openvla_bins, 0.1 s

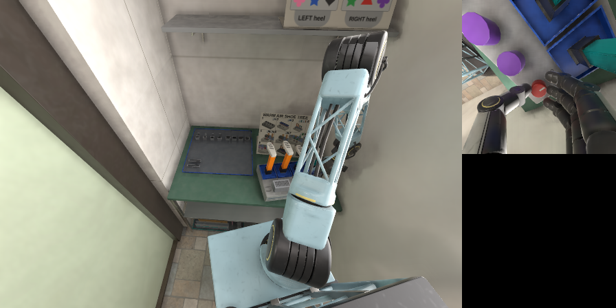R 535 145 970, 0 68 74, 58 -60 55, 28, tips 0 -26 176, 30 20 177, 0 25 179, -30 20 177. Base. Camera 951, 0 -64 -77

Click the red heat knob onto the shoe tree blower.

129 129 129 128 128 128 21 128 128 128 128 128 128 128 128 128 128 128 128 128 128 128
